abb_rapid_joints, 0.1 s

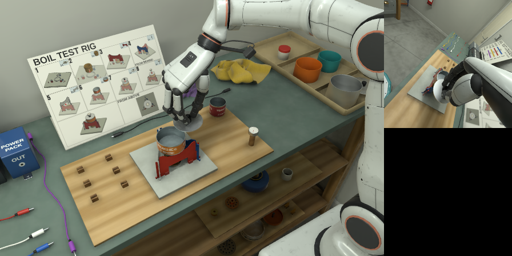R joints -5 13 96 12 89 -126, 548 177 1032, 0 -1 -100, -7 100 -1, 10, tips 21 51 176, 34 82 178, 8 83 177, -14 61 80, -31 59 72. Torso joints 463. Base. Camera -65 503 1629, 64 -35 -68, -49 -87 0
MoveAbsJ [-5.2,13.1,95.6,12.1,88.6,-126.4], vmax, fine, tool0;
g_MoveTo 10.2;
Set_thumb [21.4,51.0,175.9];
Set_index [33.6,82.2,178.1];
Set_middle [8.3,82.7,177.3];
Set_ring [-14.1,60.7,79.6];
Set_little [-31.3,59.4,72.1];
Set_torso [463.1];
Set_base [0.0,0.0,0.0];

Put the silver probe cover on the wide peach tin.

MoveAbsJ [-10.0,13.2,95.7,14.8,84.6,-121.6], vmax, fine, tool0;
g_MoveTo 0.0;
Set_thumb [22.5,58.3,173.9];
Set_index [32.7,77.7,176.7];
Set_middle [8.2,78.7,175.6];
Set_ring [-14.3,60.7,79.5];
Set_little [-30.7,59.4,72.0];
Set_base [0.0,0.2,0.0];
